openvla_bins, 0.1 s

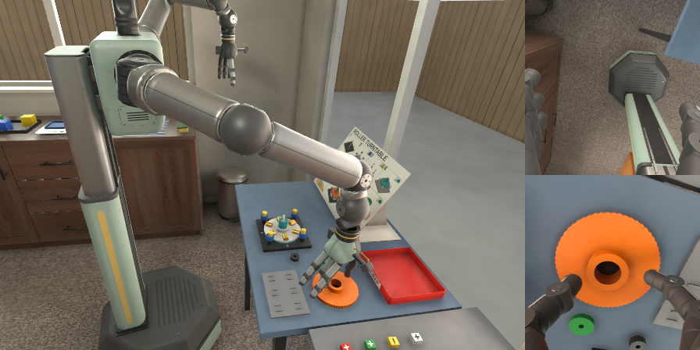R 206 279 835, -4 88 47, -87 20 -45, 59, tips 0 -39 145, 23 102 129, 0 38 147, -23 102 129. L -148 -420 1328, -4 87 48, 34 47 -82, 126, tips 0 76 145, 23 -74 147, 0 -74 147, -23 -74 147. Base. Camera 696, 4 -87 -48

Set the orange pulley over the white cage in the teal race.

128 131 132 128 128 128 122 128 128 128 128 128 128 128 128 128 128 128 128 128 128 128 128 128 128 255 128 128 128 128 128 128 128 128 128 128 128 128 128 128 128
